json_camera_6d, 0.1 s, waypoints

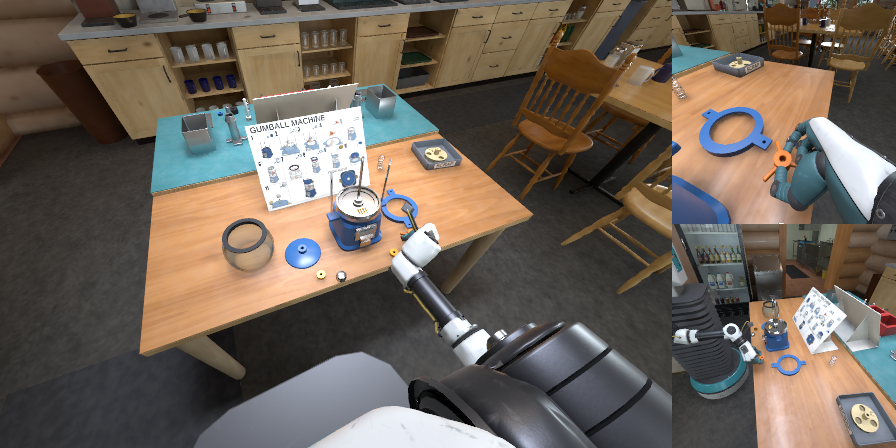R 249 34 847, -26 13 96, 90 -33 29, 10, tips 18 29 107, 18 63 109, 7 44 64, -10 41 57, -21 41 52. Base. Head -25 48. Camera 711, 2 -64 -77
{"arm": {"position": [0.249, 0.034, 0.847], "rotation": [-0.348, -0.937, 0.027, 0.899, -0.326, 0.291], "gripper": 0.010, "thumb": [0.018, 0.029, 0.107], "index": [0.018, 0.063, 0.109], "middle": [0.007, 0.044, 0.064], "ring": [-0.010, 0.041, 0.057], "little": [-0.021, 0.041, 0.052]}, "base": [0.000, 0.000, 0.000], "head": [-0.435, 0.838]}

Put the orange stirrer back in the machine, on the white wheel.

{"arm": {"position": [0.230, 0.004, 0.809], "rotation": [-0.348, -0.937, 0.027, 0.899, -0.326, 0.291], "gripper": 0.000, "thumb": [0.018, 0.034, 0.104], "index": [0.020, 0.053, 0.104], "middle": [0.007, 0.044, 0.063], "ring": [-0.010, 0.042, 0.057], "little": [-0.021, 0.041, 0.052]}, "base": [0.000, 0.001, 0.000], "head": [-0.432, 0.839]}
